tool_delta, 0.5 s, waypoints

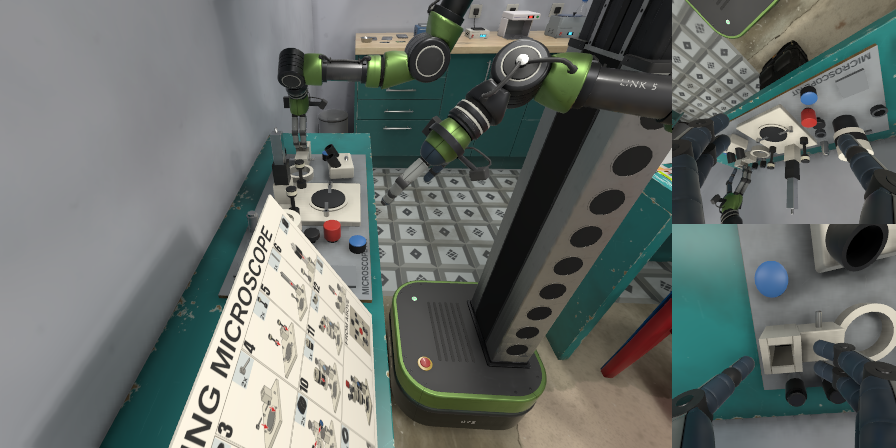R -116 417 975, 0 100 0, -4 0 -100, 59, tips 0 -39 146, 12 37 146, -12 38 147. L 132 316 523, -36 87 34, -68 0 -73, 109, tips 0 64 146, 12 -63 147, -12 -62 147. Base. Camera 1279, -1 62 79, 100 2 0

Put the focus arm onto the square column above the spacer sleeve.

R500500517500499500499t500500500i500500501m500500500 L500500500500502500499t500499500i500500500m500500500 B500500500
